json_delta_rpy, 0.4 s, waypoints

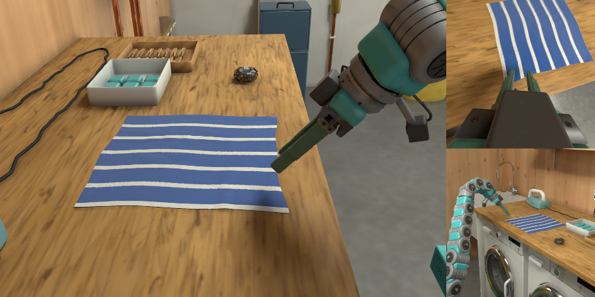R 589 251 964, 58 -22 -78, -36 -93 0, 26. Camera 642 753 1269, 6 -86 -50, -100 -5 -3

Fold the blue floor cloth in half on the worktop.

{"arm": {"position": {"x": 18.4, "y": 36.5, "z": -18.8}, "rotation": {"roll": -0.7, "pitch": -2.0, "yaw": 0.0}}}
